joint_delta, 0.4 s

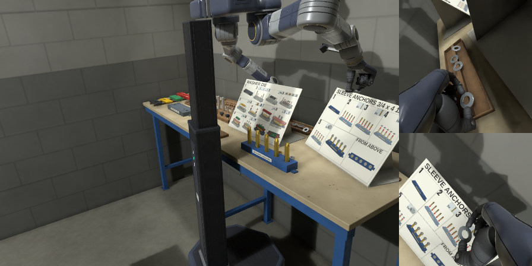R joints 87 98 -106 121 71 -38 29, 412 -288 306, 0 0 -100, 97 26 0, 16, tips 17 25 107, 17 67 107, 7 45 64, -10 42 57, -22 41 52. L joints 61 60 -121 54 130 -45 -103, 440 297 14, 0 0 -100, -30 95 0, 16, tips 17 -25 106, 17 -68 108, 6 -44 66, -10 -42 58, -22 -41 53. Torso joints 797. Base. Camera -391 -1180 595, 20 91 -35, 97 -24 -8

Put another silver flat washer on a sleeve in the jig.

R500500500500500500500485t499502499i501494498m500500500r500499500l500500500 L504505499510497501506497t500499499i500503499m500501502r500501502l501501502 B500500500
